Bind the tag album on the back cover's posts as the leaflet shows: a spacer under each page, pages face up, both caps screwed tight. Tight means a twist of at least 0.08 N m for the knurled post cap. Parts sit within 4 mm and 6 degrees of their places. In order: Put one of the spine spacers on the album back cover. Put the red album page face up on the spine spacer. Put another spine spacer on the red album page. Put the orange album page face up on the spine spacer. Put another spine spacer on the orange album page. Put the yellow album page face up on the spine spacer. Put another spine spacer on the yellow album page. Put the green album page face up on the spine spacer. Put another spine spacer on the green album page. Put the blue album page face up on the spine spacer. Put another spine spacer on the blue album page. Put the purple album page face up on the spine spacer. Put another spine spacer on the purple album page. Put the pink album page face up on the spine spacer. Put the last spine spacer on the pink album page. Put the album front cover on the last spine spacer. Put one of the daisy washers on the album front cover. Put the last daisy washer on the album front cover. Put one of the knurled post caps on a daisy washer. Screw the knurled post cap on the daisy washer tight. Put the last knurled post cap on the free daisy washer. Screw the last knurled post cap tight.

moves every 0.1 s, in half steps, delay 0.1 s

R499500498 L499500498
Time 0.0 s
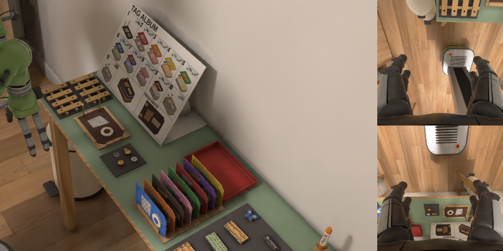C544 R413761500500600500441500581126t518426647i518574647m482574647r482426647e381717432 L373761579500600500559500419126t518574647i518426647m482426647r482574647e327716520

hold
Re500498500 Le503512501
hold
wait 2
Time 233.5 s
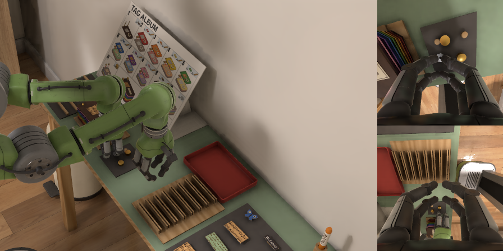C544 R499771481500600500419500441007t519488646i518512647m482512647r482488647e433718441 L465804529500600500534500406004t519509647i518489647m482494646r482506646e388734517

L497444499500522500500
L496426501500532500500
L490428516501542502500
L484440528501550502500
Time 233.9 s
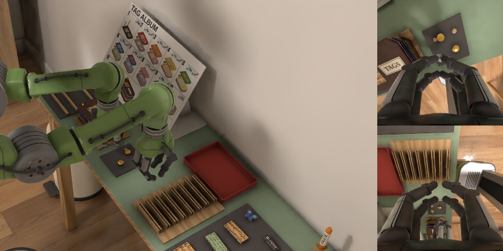C544 R499771481500600500419500441007t519488646i518512647m482512647r482488647e433718441 L463790531500600500507500400003t519509647i518489647m482494646r482506646e387732518

L484464528499560503500
L485484526499568503500
L482496531501572502500
L480500536500572500500
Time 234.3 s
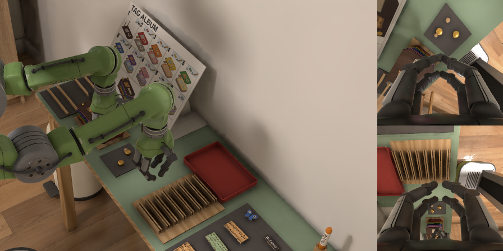C544 R499771481500600500419500441007t519488646i518512647m482512647r482488647e433718441 L460787536500600500463500407003t519509647i518490647m482494646r482506646e386732519

L477500541500572500500
Re503498501 L475500541500572500500e492516509
L477498541500572500500
L477498541501574502500
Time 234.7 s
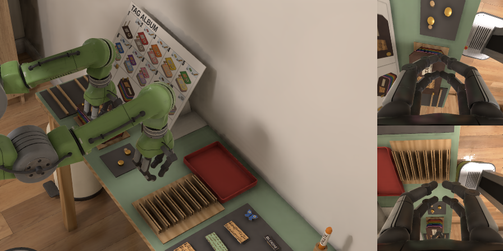C544 R499771481500600500419500441007t519488646i518512647m482512647r482488647e433717441 L455787545500600500420500440003t519509647i518489647m482494646r482506646e383735521

L477498541501574502500
L477500541500572500500
L475500541500572500500
L475498541500572500500
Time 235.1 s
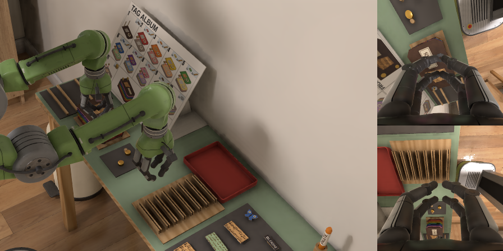C544 R499771481500600500419500441007t519488646i518512647m482512647r482488647e433717441 L450787556500600500400499499003t519509647i518489647m482494646r482506646e381736523

L477498541500572500500
L477500541500574500500
L477498541502574499500
L479498538502570499500
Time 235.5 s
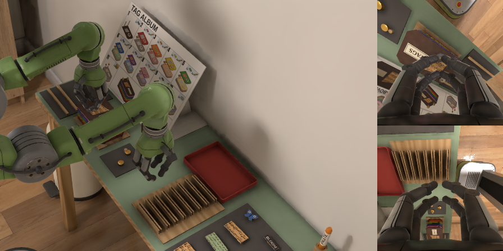C544 R499771481500600500419500441007t519488646i518512647m482512647r482488647e433717441 L445787565500600500414500552003t519509647i518489647m482494646r482506646e381738525

L482498529500564500500
L486500521501554502500
L490502514501538502500
L493502513502524499500
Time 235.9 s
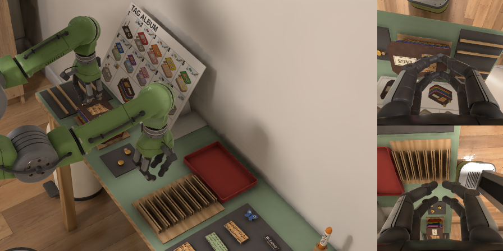C544 R499771481500600500419500441007t519488646i518512647m482512647r482488647e433717441 L443787569499600499436500577003t519509647i518489647m482494646r482506646e380739527

L493510511502512499500
L492516509
L495512504
hold
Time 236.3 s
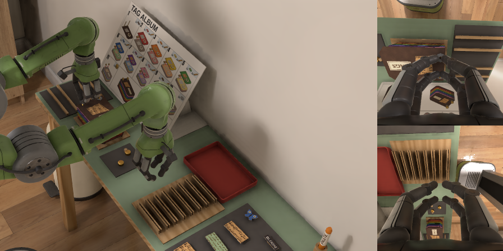C544 R499771481500600500419500441007t519488646i518512647m482512647r482488647e433717441 L442790571499600500441499580003t519509647i518489647m482494646r482506646e380740527

hold
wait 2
L498504501
L498508501
L499510498
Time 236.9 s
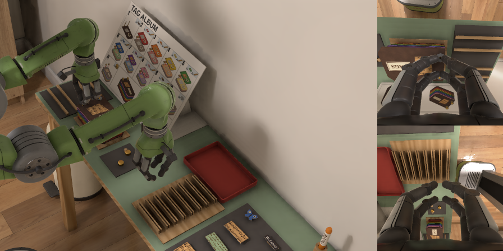C544 R499771481500600500419500441007t519488646i518512647m482512647r482488647e433717441 L442791571499600500440499580003t519509647i518489647m482494646r482506646e380740527

L499508498
L497504499
L498500501499500498500r500494497
Lt500497498i500506497m500503498r500498498
